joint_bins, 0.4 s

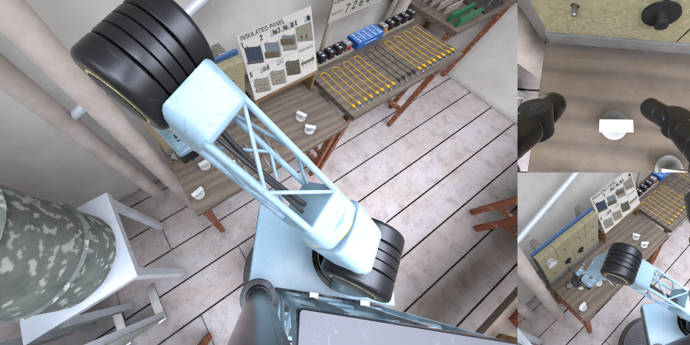R joints -70 47 -11 117 21 -17 91, 454 594 179, 44 37 -82, 67 -74 2, 71, tips 0 -48 176, 30 124 157, 0 46 178, -30 124 157. Torso joints 637. Base. Camera -1 212 1015, 41 6 -91, 14 -99 0

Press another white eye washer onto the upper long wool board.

141 139 129 99 123 202 120 119 128 128 128 128 128 128 128 128 128 128 128 128 128 128 128 128
